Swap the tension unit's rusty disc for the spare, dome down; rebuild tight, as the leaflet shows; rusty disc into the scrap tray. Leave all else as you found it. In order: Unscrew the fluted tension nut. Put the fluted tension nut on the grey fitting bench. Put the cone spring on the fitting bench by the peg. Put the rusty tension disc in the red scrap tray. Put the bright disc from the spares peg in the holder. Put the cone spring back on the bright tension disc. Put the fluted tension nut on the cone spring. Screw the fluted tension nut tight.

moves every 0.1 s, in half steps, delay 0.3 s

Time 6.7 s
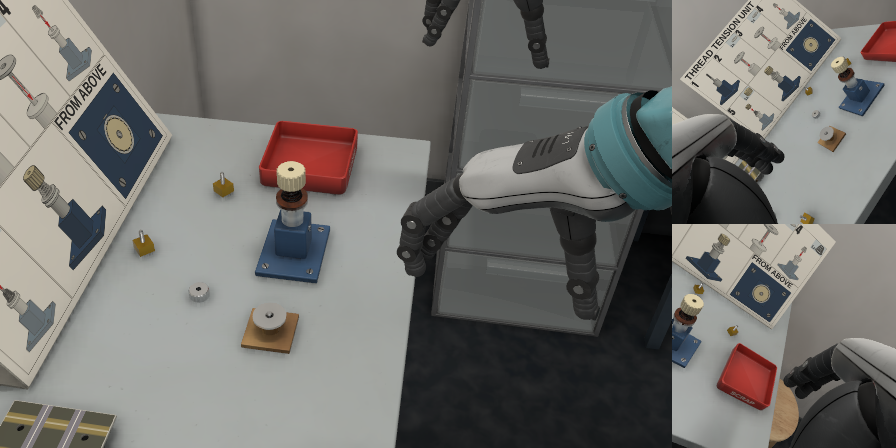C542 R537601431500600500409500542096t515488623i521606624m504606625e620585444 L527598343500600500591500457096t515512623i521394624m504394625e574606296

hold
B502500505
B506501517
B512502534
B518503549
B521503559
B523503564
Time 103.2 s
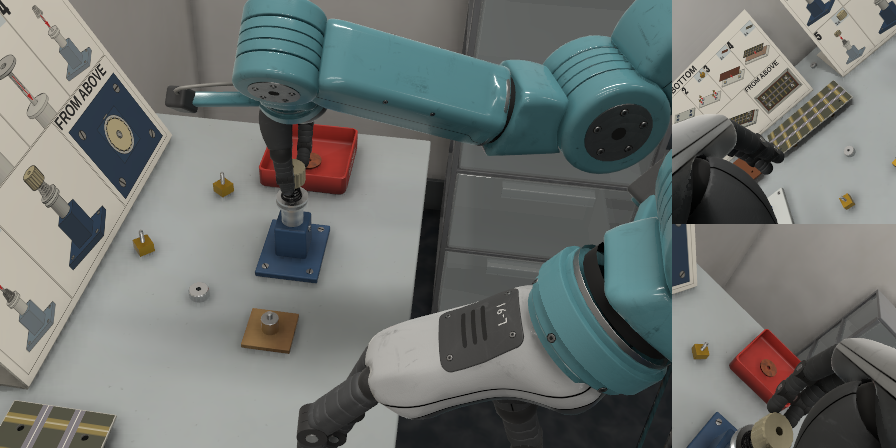C542 R486625408500600500501500600032t514523624i524570625m505570625e556595394 L511598308500600500600500494096t515512623i521394624m504394625e572606281

R498498502498386500500e550492608
R500498502498388500500
R500498502498388502500
R497498504498388502500
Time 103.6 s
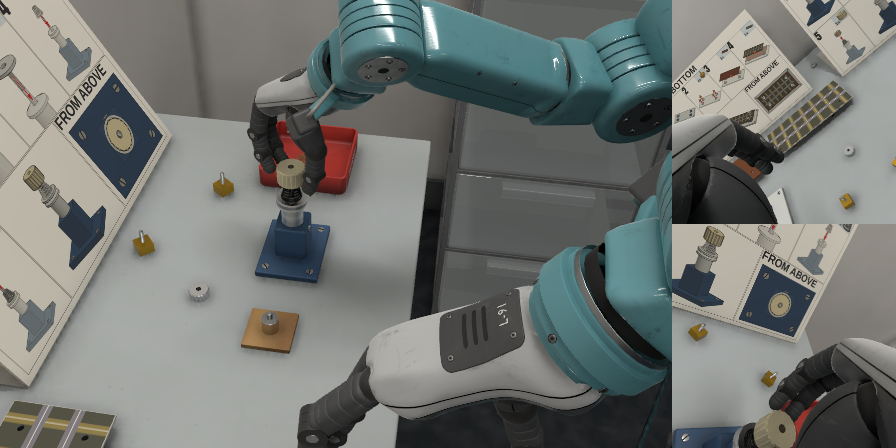C542 R487625407501600500419500559039t514520624i524573625m506574625e572600420 L511598308500600500600500494096t515512623i521394624m504394625e572606281

R497496506498388502500
R497496506498388502500
R495496505496388501500
R493496505496388499500
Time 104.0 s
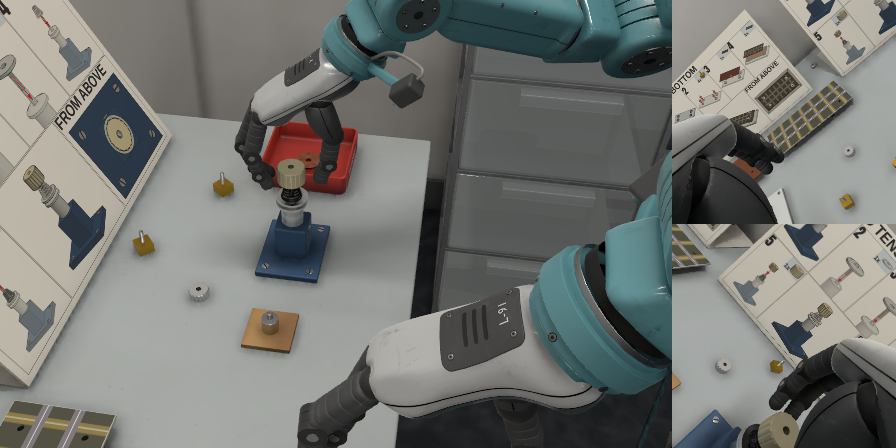C542 R487626407501600501402501480039t515520624i524573625m506574625e576591439 L511598308500600500600500494096t515512623i521394624m504394625e572606281

R493494505498388500500
R493494503498388502500
R496496499498386502500
R498498500500386500500
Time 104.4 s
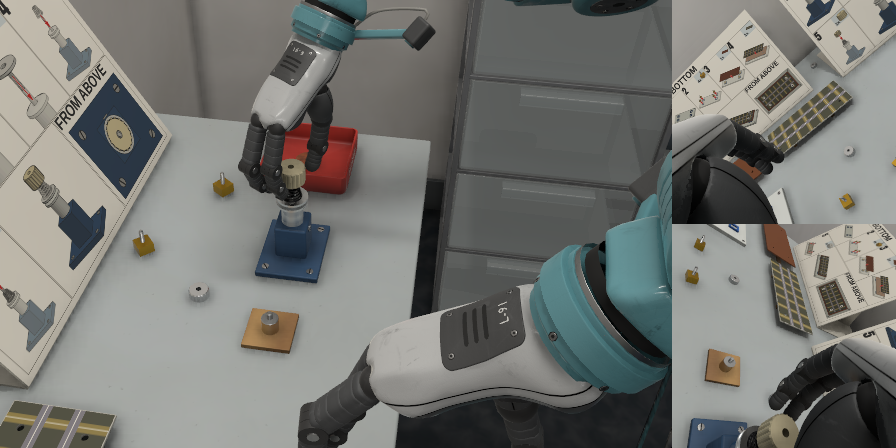C542 R487626408501600501448501414039t515520624i524573625m506574625e563581442 L511598308500600500600500494096t515512623i521394624m504394625e572606281

R496498499500388500500
R496496499500416500500
R498496500502460498500
hold
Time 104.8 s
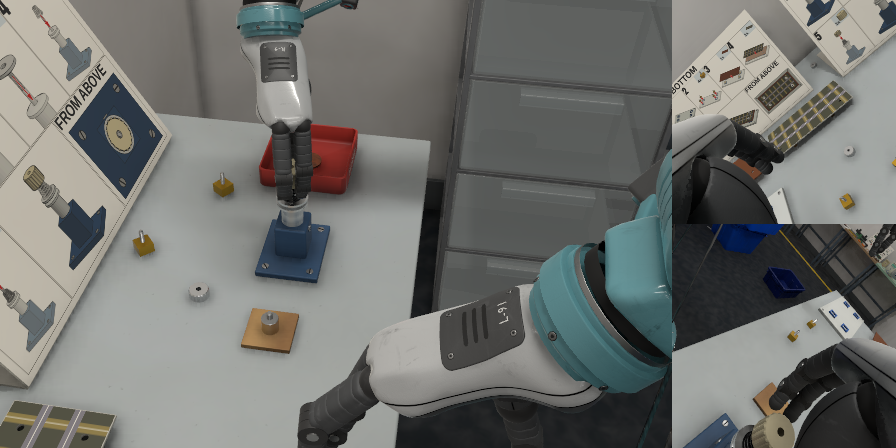C542 R486626408500600500529500404039t515520624i524573625m506574625e542569429 L511598308500600500600500494096t515512623i521394624m504394625e572606281

R500498502502500500500
hold
R500500500
hold
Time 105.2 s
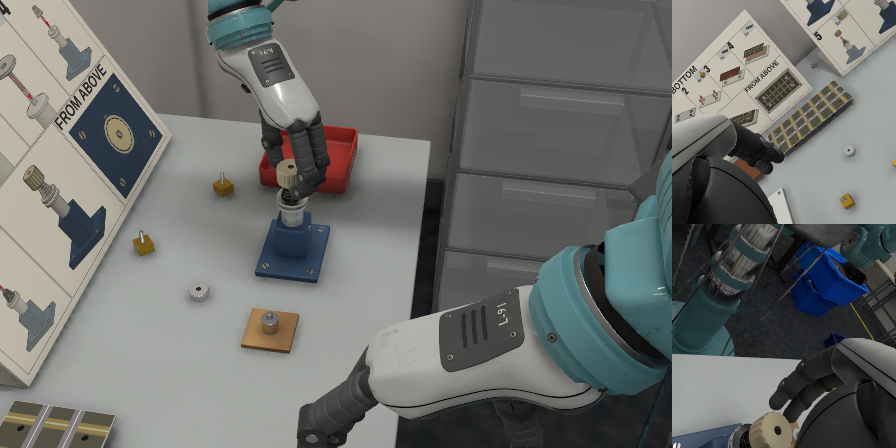C542 R486625408500600500554500416039t515520624i524573625m506574625e538565424 L511598308500600500600500494096t515512623i521394624m504394625e572606281

R500500500500502500500t501505500i500496500m500495500
R500500498500504500500
R502500498500504500500i500496500m500495500
R502500500500504500500t500503500i500496500m500495500
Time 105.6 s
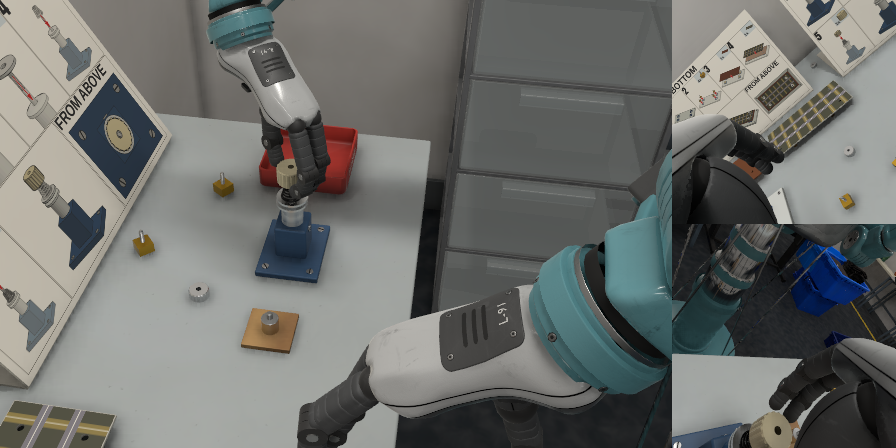C542 R486625408500600500554500416039t515520624i524573625m506574625e538565424 L511598308500600500600500494096t515512623i521394624m504394625e572606281

R500500500500504500500t500498500i500496500m500495500
R500500500500506500500i500496500m500495500
R500500500500508500500i500496500m500495500
R500500500500512500500i500496500m500495500
